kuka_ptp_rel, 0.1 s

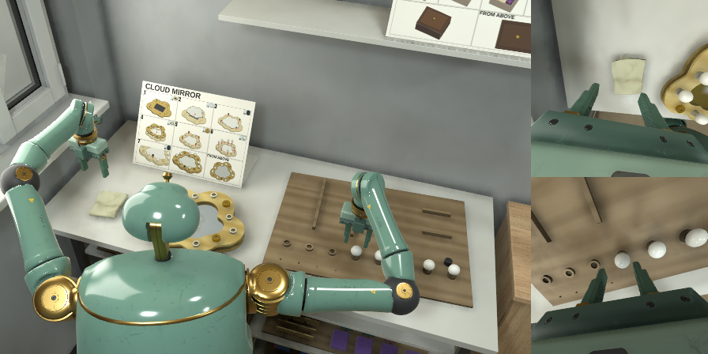R joints 125 101 -79 113 -141 147 -22, 388 -518 83, 0 1 -100, -39 -92 -1, 46. L joints 147 28 -126 61 -90 110 -39, 674 269 141, 0 -1 -100, -46 -89 0, 70. Torso joints 105. Base. Camera -585 -162 1163, 76 -7 -65, -7 -100 2

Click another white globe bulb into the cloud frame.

R: PTP_REL {A1 0.30, A2 0.67, A3 -1.74, A4 0.48, A5 1.31, A6 -2.62, A7 1.61}
L: PTP_REL {A1 0.00, A2 0.02, A3 0.01, A4 0.05, A5 0.00, A6 -0.02, A7 0.04}
